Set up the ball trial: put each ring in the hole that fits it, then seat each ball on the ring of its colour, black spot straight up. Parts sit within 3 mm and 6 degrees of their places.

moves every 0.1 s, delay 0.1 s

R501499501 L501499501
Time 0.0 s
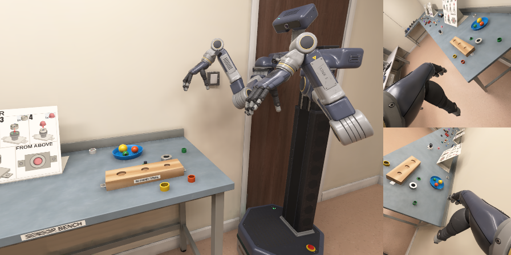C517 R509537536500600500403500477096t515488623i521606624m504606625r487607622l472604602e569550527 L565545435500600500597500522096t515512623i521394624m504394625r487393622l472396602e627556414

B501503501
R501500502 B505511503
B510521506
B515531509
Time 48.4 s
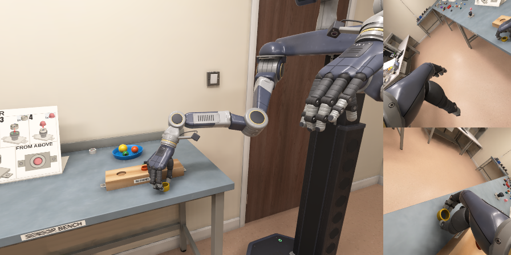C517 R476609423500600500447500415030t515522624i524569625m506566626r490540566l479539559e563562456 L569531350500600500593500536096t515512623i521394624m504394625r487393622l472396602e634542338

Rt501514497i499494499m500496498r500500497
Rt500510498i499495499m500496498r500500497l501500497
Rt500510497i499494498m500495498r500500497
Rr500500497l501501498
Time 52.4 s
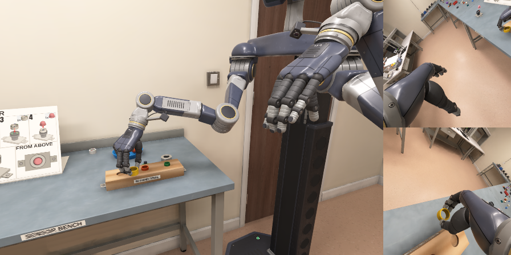C517 R451590417500600500455500411027t515525624i524568625m506566625r490543556l478542551e534556452 L551531350500600500590500543096t515512623i521394624m504394625r487393622l472396602e616542344

R496500505
R494500507500499500500
R493500510500498500500
R490500513499498500500
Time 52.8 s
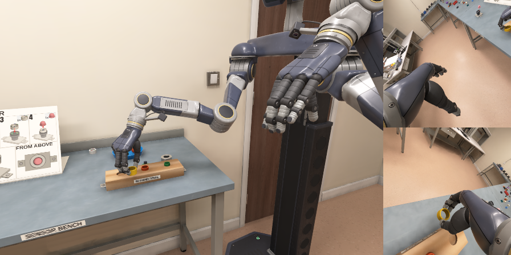C517 R448591420501600501456501410027t515525624i524568625m506566625r490543556l478542551e531556453 L551531350500600500590500543096t515512623i521394624m504394625r487393622l472396602e616542344

R487501516499498500500
R484502519500497500500
R483502521500497500500
R483502521500497500500
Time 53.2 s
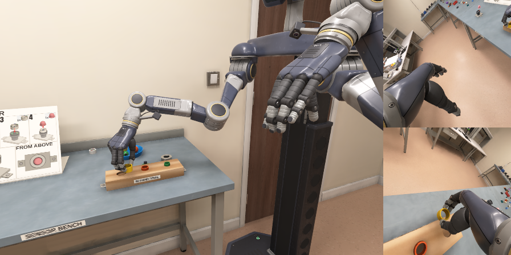C517 R442592428501600500459500409027t515525624i524568625m506566625r490543556l478542551e524554456 L551531350500600500590500543096t515512623i521394624m504394625r487393622l472396602e616542344

R484503519
R486505516499498501500
R489508513t500515496m500493497
R493510509500499500500
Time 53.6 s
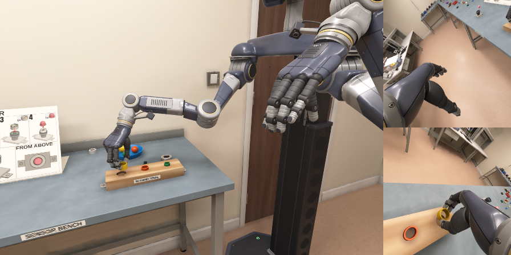C517 R435594435500600500462500407027t515525624i524568625m506566625r490543556l478542551e518553461 L551531350500600500590500543096t515512623i521394624m504394625r487393622l472396602e617542344

R496511505
R498508503e497498501
R499505503
hold
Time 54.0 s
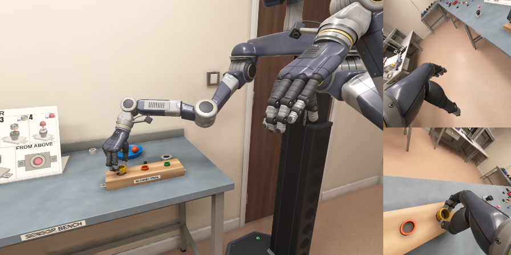C517 R434598436500600500463500407027t514525624i524568625m506566625r490543556l478542551e516553462 L551531350500600500590500543096t515512623i521394624m504394625r487393622l472396602e617542344

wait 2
R501500501t502514497
R501501501
R501502501
R500503501
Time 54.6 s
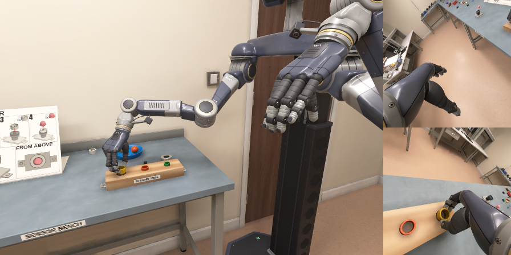C517 R434599436500600500463500407027t514525624i524568625m506566625r490543556l478542551e516554462 L551531350500600500590500543096t515512623i521394624m504394625r487393622l472396602e617542344

R499503502
hold
R500500501
hold
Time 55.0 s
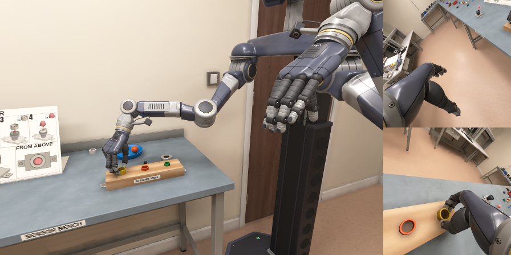C517 R433600436500600500463500407027t514525624i524568625m506566625r490543556l478542551e516554462 L551531350500600500590500543096t515512623i521394624m504394625r487393622l472396602e617542344

hold
hold
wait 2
R501500501
hold
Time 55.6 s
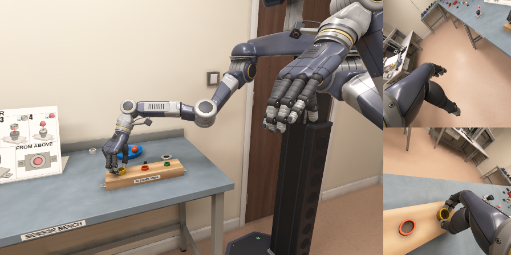C517 R433600436500600500463500407027t514525624i524568625m506566625r490543556l478542551e516554462 L551531350500600500590500543096t515512623i521394624m504394625r487393622l472396602e616542344

R500501501
Rt502515496
R500501501
hold
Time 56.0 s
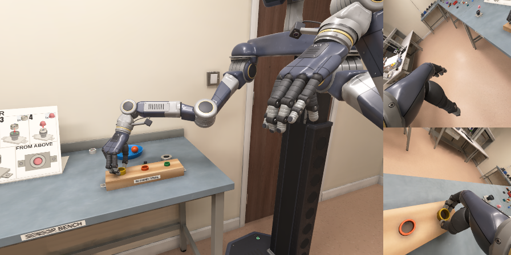C517 R433600436500600500463500407027t515525624i524568625m506565624r490543556l478542551e516554462 L551531350500600500590500543096t515512623i521394624m504394625r487393622l472396602e616542344

R501502501
Rt502516496m499495499
hold
hold
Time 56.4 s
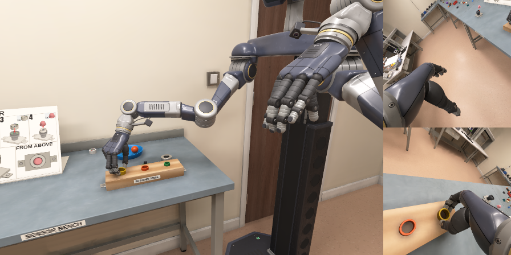C517 R434601436500600500463500407027t515525624i524568625m506565624r490543556l478542551e516554462 L551531350500600500590500543096t515512623i521394624m504394625r487393622l472396602e616542344

hold
hold
R500501502
hold
R501501501
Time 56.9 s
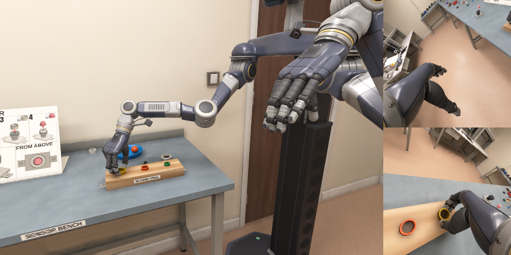C517 R433601436500600500463500407027t515525624i524568625m505565625r490543556l478542551e516554463 L551531350500600500590500543096t515512623i521394624m504394625r487393622l472396602e616542344

hold
hold
R501501502
hold
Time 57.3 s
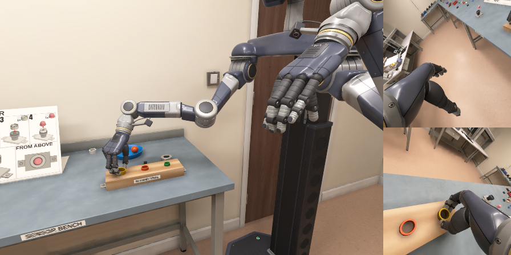C517 R434601436500600500463500407027t515525624i524568625m505565625r490543556l478542551e516554462 L551531350500600500590500543096t515512623i521394624m504394625r487393622l472396602e616542344

hold
hold
hold
R501501501
